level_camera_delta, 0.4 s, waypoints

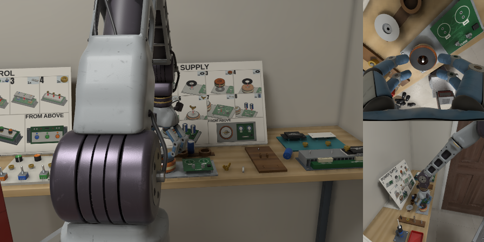R -61 414 941, 0 100 3, 81 2 -59, 53, tips 19 -34 134, 18 35 134, -18 35 134, -18 -34 134. Base. Camera 476, -1 32 95, 100 2 0

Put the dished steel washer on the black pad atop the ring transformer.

R478497594497500500497t500502498i500499498m500498499r500501498 B500500500
